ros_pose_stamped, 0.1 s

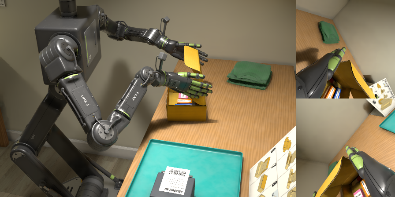R 503 19 1043, 40 91 -9, 83 -40 -38, 30, tips 55 104 74, 27 143 97, 5 154 102, -17 144 98, -40 123 85. L 494 183 1045, 53 -85 -9, -77 -52 37, 29, tips 55 -104 75, 27 -143 97, 4 -153 102, -18 -141 102, -40 -123 85. Base. Camera 529 -1366 1732, -13 85 -50, 99 14 -2
right_pose: {position: {x: 0.5033, y: 0.0189, z: 1.0433}, orientation: {x: -0.684, y: -0.276, z: -0.483, w: 0.472}}
right_gripper: {position: 0.0298}
right_thumb: {thumb_x: 0.0553, thumb_y: 0.1036, thumb_z: 0.0745}
right_index: {index_x: 0.0270, index_y: 0.1432, index_z: 0.0969}
right_middle: {middle_x: 0.0045, middle_y: 0.1536, middle_z: 0.1021}
right_ring: {ring_x: -0.0174, ring_y: 0.1444, ring_z: 0.0980}
right_little: {little_x: -0.0397, little_y: 0.1228, little_z: 0.0850}
left_pose: {position: {x: 0.4943, y: 0.1833, z: 1.0446}, orientation: {x: 0.703, y: -0.229, z: 0.515, w: 0.434}}
left_gripper: {position: 0.0295}
left_thumb: {thumb_x: 0.0555, thumb_y: -0.1038, thumb_z: 0.0748}
left_index: {index_x: 0.0269, index_y: -0.1432, index_z: 0.0972}
left_middle: {middle_x: 0.0043, middle_y: -0.1533, middle_z: 0.1021}
left_ring: {ring_x: -0.0175, ring_y: -0.1415, ring_z: 0.1018}
left_little: {little_x: -0.0398, little_y: -0.1230, little_z: 0.0847}
base: {forward: 0.0000, left: 0.0000, turn_left: 0.000}

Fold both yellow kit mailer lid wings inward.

right_pose: {position: {x: 0.4995, y: 0.0267, z: 1.0433}, orientation: {x: -0.684, y: -0.276, z: -0.483, w: 0.472}}
right_gripper: {position: 0.0304}
right_thumb: {thumb_x: 0.0555, thumb_y: 0.1038, thumb_z: 0.0748}
right_index: {index_x: 0.0271, index_y: 0.1432, index_z: 0.0968}
right_middle: {middle_x: 0.0045, middle_y: 0.1530, middle_z: 0.1017}
right_ring: {ring_x: -0.0174, ring_y: 0.1445, ring_z: 0.0978}
right_little: {little_x: -0.0389, little_y: 0.1233, little_z: 0.0842}
left_pose: {position: {x: 0.4896, y: 0.1719, z: 1.0435}, orientation: {x: 0.702, y: -0.230, z: 0.516, w: 0.434}}
left_gripper: {position: 0.0294}
left_thumb: {thumb_x: 0.0556, thumb_y: -0.1037, thumb_z: 0.0747}
left_index: {index_x: 0.0266, index_y: -0.1430, index_z: 0.0975}
left_middle: {middle_x: 0.0044, middle_y: -0.1528, middle_z: 0.1026}
left_ring: {ring_x: -0.0179, ring_y: -0.1446, ring_z: 0.0977}
left_little: {little_x: -0.0398, little_y: -0.1230, little_z: 0.0842}
base: {forward: -0.0001, left: 0.0001, turn_left: -0.001}
